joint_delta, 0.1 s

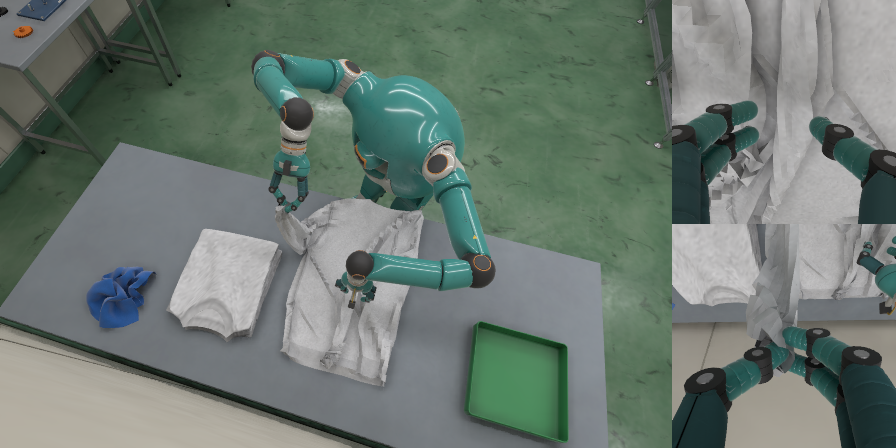R joints 143 39 -72 79 -82 82 129, 538 96 391, 44 30 -85, -60 80 -2, 0, tips 0 -5 143, 12 6 146, -12 5 145. L joints 82 84 -51 109 -86 92 -9, 476 318 92, -1 -1 -100, 57 -82 0, 40, tips 0 29 146, 12 -28 146, -12 -28 147. Torso joints 405. Base. Camera 755 558 1218, -30 -36 -88, -78 62 1

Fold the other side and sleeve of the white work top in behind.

Rt500509495i500491496m500492496 L530455495418483527463504t500502500i500499500m500497500 B500500500
